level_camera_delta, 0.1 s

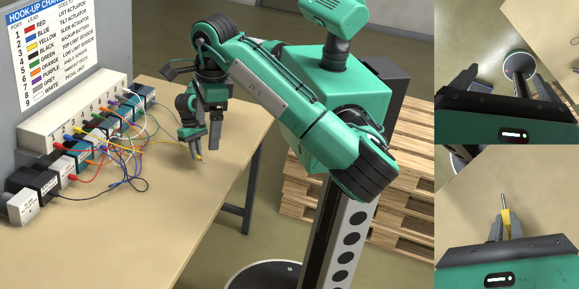R 10 1108 1564, 23 94 -26, -75 0 -67, 15. L 23 564 898, 0 100 0, -25 0 97, 110. Base. Camera 1968, 4 56 83, 100 -8 0

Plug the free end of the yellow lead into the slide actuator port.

R513498483501506500485 L500500500500500500500
